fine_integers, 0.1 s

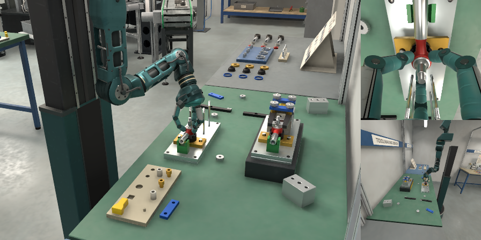R 218 195 85, 1 -4 -100, -93 36 -2, 27, tips 0 -21 151, 19 11 152, -19 11 152. Base. Camera 824 -875 699, -47 77 -43, 86 51 -2
21816,19503,8455,17749,-25776,588,2654,0,-2087,15147,1933,1116,15151,-1864,1076,15194,0,0,0

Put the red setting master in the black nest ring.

21816,19505,7648,17747,-25773,613,1163,0,983,13266,-1865,-883,12150,2035,-1023,12093,13,0,-5
